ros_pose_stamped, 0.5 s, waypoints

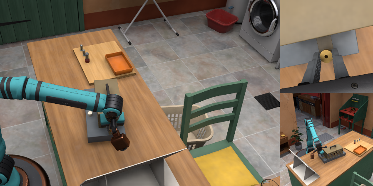R 579 -321 82, 12 23 -97, 90 -45 0, 23. Base. Camera -6 -1229 1312, 47 57 -67, 80 -60 5
pose: {position: {x: 0.5787, y: -0.3214, z: 0.0823}, orientation: {x: -0.843, y: -0.522, z: -0.112, w: 0.069}}
gripper: {position: 0.0225}
base: {forward: 0.0000, left: 0.0000, turn_left: 0.000}

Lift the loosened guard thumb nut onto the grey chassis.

pose: {position: {x: 0.5504, y: -0.3055, z: 0.0862}, orientation: {x: -0.843, y: -0.522, z: -0.112, w: 0.069}}
gripper: {position: 0.0180}
base: {forward: 0.0001, left: 0.0001, turn_left: 0.000}
